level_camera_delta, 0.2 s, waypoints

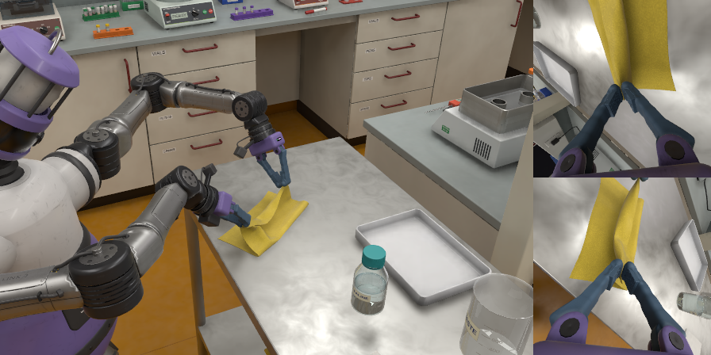R -56 776 1031, 60 69 40, 78 -40 -48, 1. L 41 778 1196, 40 82 -40, -71 56 43, 1. Camera 842, 0 54 84, 100 0 0

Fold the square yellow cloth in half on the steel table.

R500500500500500500499 L500500500500500500499
